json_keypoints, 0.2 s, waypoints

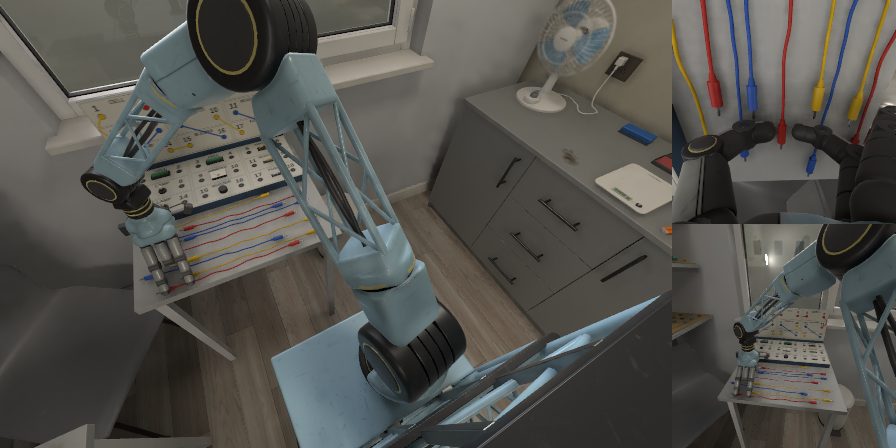R 579 388 9, -7 0 -100, -100 4 7, 19, tips 0 -22 158, 30 122 160, 0 20 160, -30 122 160. Base. Camera 6 170 692, 53 -27 -80, -46 -89 0
{"arm": {"points": [586.9, 387.5, 128.4, 598.3, 387.1, 7.3, 559.5, 388.7, 9.9], "thumb": [0.0, -22.4, 158.1], "index": [30.3, 121.6, 159.7], "middle": [0.0, 19.8, 160.3], "ring": [-30.3, 121.6, 159.7]}, "base": [0.0, 0.0, 0.000]}

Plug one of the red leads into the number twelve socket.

{"arm": {"points": [587.0, 387.7, 124.2, 598.2, 387.3, 3.1, 559.7, 388.9, 5.7], "thumb": [0.0, -23.1, 157.6], "index": [30.3, 125.7, 155.7], "middle": [0.0, 20.1, 160.4], "ring": [-30.3, 125.7, 155.7]}, "base": [0.1, 0.0, 0.000]}
